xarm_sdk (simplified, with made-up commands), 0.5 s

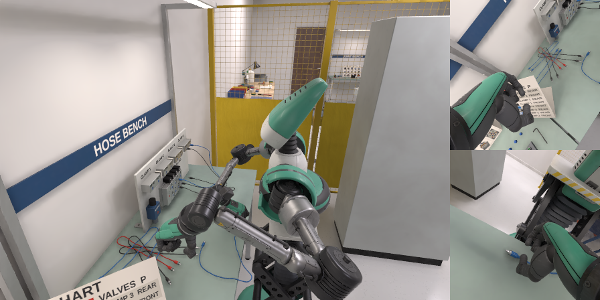R 224 -100 43, 0 -21 -98, -100 -1 0, 10, tips 17 29 106, 17 65 108, 7 44 74, -10 41 66, -21 39 60. L 291 483 380, 0 0 -100, -91 42 0, 10, tips 17 -29 107, 18 -65 108, 6 -44 74, -10 -40 66, -21 -39 60. Base. Camera 77 950 886, 18 -90 -40, -98 -20 -1
right.set_servo_cartesian([224.1, -99.9, 42.9, 179.8, -12.3, -89.2])
right.set_gripper_position(92)
right.move_thumb(17.2, 29.0, 106.1)
right.move_index(17.5, 65.0, 107.8)
right.move_middle(6.6, 43.6, 74.1)
right.move_ring(-9.7, 40.6, 65.9)
right.move_little(-21.4, 38.7, 59.6)
left.set_servo_cartesian([290.5, 483.1, 379.8, -179.9, -0.1, -114.9])
left.set_gripper_position(88)
left.move_thumb(17.4, -29.3, 106.7)
left.move_index(17.6, -64.9, 107.9)
left.move_middle(6.3, -43.6, 74.3)
left.move_ring(-9.8, -40.3, 66.0)
left.move_little(-21.3, -39.2, 59.7)
base.move(0.0, 0.0, 0.0)

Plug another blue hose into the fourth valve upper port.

right.set_servo_cartesian([223.6, -99.6, 30.5, 180.0, -12.0, -89.9])
right.move_thumb(17.2, 28.7, 106.0)
right.move_index(17.7, 65.4, 107.9)
right.move_middle(6.6, 43.7, 74.3)
right.move_ring(-9.7, 40.6, 65.4)
right.move_little(-21.2, 38.6, 59.7)
left.set_servo_cartesian([290.2, 482.5, 380.2, -179.9, -0.1, -114.9])
left.set_gripper_position(85)
left.move_thumb(17.3, -29.1, 106.0)
left.move_index(17.1, -64.7, 108.0)
left.move_middle(6.2, -43.6, 74.7)
left.move_ring(-10.7, -40.2, 66.2)
left.move_little(-20.9, -39.8, 59.4)
